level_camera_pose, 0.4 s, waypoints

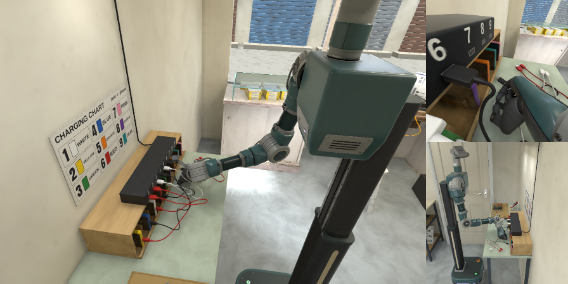R -128 730 810, -52 85 10, 20 0 98, 1, tips 17 35 107, 18 58 109, 6 44 64, -10 43 56, -22 42 51. Base. Camera 731, 2 54 84, 100 -3 0
R468682453448585510520500598001t500500500i500500500m500500500r500500500l500500500 B500500500

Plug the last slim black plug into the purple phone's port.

R468683453448585510520501598000t500510495i502490495m500501499r500501500
